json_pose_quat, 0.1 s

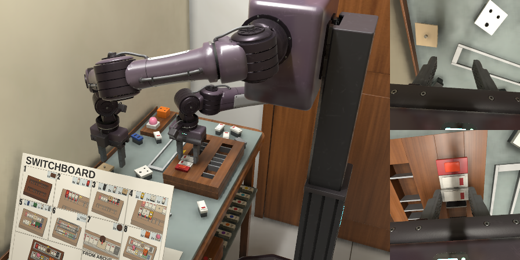R 334 16 87, 0 0 -100, 100 1 0, 44. L 529 161 117, 0 0 -100, -100 5 0, 60. Base. Camera -171 1081 935, 35 -77 -53, -91 -40 -1
{"right": {"position": [0.334, 0.016, 0.087], "rotation": [0.000, 0.703, 0.711, 0.000], "gripper": 0.044}, "left": {"position": [0.529, 0.161, 0.117], "rotation": [0.001, -0.690, 0.723, 0.001], "gripper": 0.060}, "base": [0.000, 0.000, 0.000]}

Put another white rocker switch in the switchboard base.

{"right": {"position": [0.333, 0.016, 0.080], "rotation": [-0.001, 0.703, 0.711, 0.001], "gripper": 0.034}}
